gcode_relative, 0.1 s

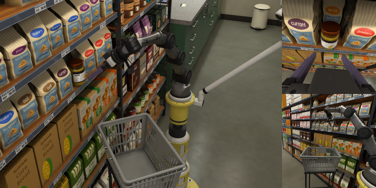R 500 -283 1230, 0 -75 -66, -100 0 0, 80. Camera 1613 337 1899, -80 -29 -53, -35 94 1

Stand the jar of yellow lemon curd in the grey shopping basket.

G91 G1 X0.4 Y-6.2 Z-1.4
